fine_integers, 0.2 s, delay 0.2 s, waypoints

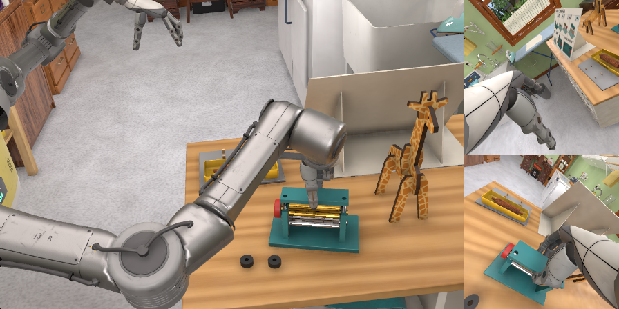R 762 -134 116, 0 -1 -100, 37 93 -1, 40, tips 14 22 134, 26 78 135, 7 78 135, -11 46 60. L 490 464 266, 0 0 -100, -100 0 0, 104, tips 9 10 133, 25 -112 135, 6 -113 135, -11 -113 131. Camera 510 -903 758, 10 83 -55, 98 -17 -8
76212,-13376,11636,-5945,-30844,151,3967,1386,2188,13407,2603,7760,13518,683,7790,13518,-1079,4629,6002,49020,46369,26600,22194,-22191,-5,10370,877,990,13310,2490,-11247,13484,646,-11255,13531,-1139,-11329,13127

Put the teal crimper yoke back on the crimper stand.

76212,-13375,11236,-5940,-30849,148,2503,1574,4211,12902,2471,6777,13319,603,6769,13222,-1077,4615,6032,49015,46379,26658,22208,-22195,-3,10370,877,990,13310,2490,-11247,13484,646,-11255,13531,-1139,-11329,13127
